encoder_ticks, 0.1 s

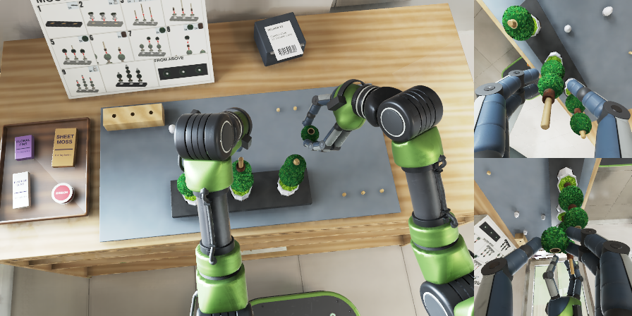R joints -16 12 113 14 -78 -153, 548 8 280, -3 50 -87, -100 -5 0, 29, tips 0 -22 146, 12 25 146, -12 23 147. L joints 0 10 117 24 -96 150, 522 178 252, -5 2 -100, 77 -64 -5, 38, tips 0 28 145, 12 -27 147, -12 -27 146. Torso joints 706. Camera 230 193 1082, 33 -3 -94, -11 -99 -1
1869,2184,3334,2204,1157,306,29,0,-22,146,12,25,146,-12,23,147,2046,2157,3381,2316,951,3756,38,0,28,145,12,-27,147,-12,-27,146,706

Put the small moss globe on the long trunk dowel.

1848,2187,3353,2171,1142,346,14,0,-17,144,12,21,145,-12,18,146,2077,2190,3328,2373,935,3657,38,0,28,145,12,-27,147,-12,-27,146,706
